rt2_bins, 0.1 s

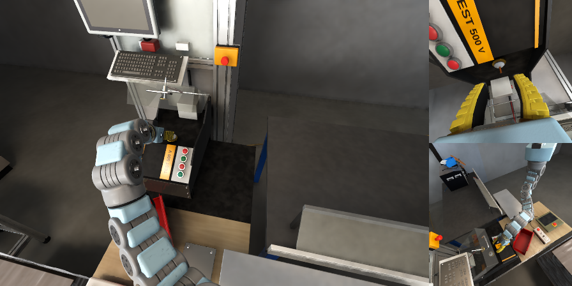R 860 -46 248, 60 -39 -70, 56 83 1, 52. Base. Camera 293 -31 768, 62 -26 -74, -39 -92 0

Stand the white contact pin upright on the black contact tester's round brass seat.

0 117 135 134 128 128 128 114 128 128 128
